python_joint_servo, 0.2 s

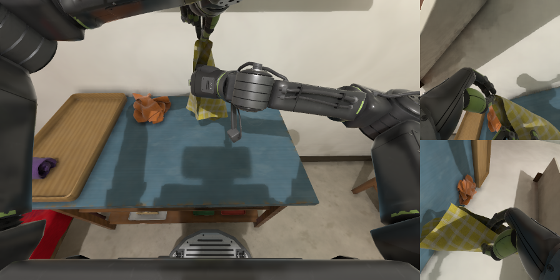R joints 87 31 -79 121 32 -64 -5, 524 4 1019, 88 -13 -47, 14 99 0, 31, tips 15 24 124, 24 70 126, 6 70 125, -10 40 66, -21 39 60. L joints 117 11 -88 90 54 -101 88, 557 18 1142, 40 13 -91, -86 -28 -42, 0, tips 14 -45 121, 23 -57 124, 6 -54 123, -10 -43 56, -22 -42 51. Torso joints 328. Base. Head 0 51. Camera 98 0 1290, 62 0 -78, 0 -100 0
right.servo_j([1.527, 0.538, -1.387, 2.106, 0.567, -1.123, -0.083])
right.gripper.move(0.031)
right.move_thumb(0.015, 0.024, 0.124)
right.move_index(0.024, 0.070, 0.126)
right.move_middle(0.006, 0.070, 0.125)
right.move_ring(-0.010, 0.040, 0.066)
right.move_little(-0.021, 0.039, 0.060)
left.servo_j([2.047, 0.199, -1.530, 1.578, 0.946, -1.766, 1.536])
left.gripper.move(0.000)
left.move_thumb(0.014, -0.045, 0.121)
left.move_index(0.023, -0.057, 0.124)
left.move_middle(0.006, -0.054, 0.123)
left.move_ring(-0.010, -0.043, 0.056)
left.move_little(-0.022, -0.042, 0.051)
torso.move(0.328)
base.move(0.000, 0.000, 0.000)
head.move(0.002, 0.899)

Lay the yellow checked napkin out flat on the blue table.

right.servo_j([1.520, 0.557, -1.388, 2.112, 0.565, -1.111, -0.089])
right.gripper.move(0.022)
right.move_thumb(0.015, 0.028, 0.123)
right.move_index(0.024, 0.065, 0.125)
right.move_middle(0.006, 0.065, 0.125)
right.move_ring(-0.010, 0.040, 0.065)
right.move_little(-0.021, 0.039, 0.059)
left.move_thumb(0.016, -0.050, 0.120)
left.move_index(0.022, -0.052, 0.123)
left.move_middle(0.006, -0.053, 0.122)
left.move_ring(-0.010, -0.042, 0.056)
head.move(0.002, 0.897)
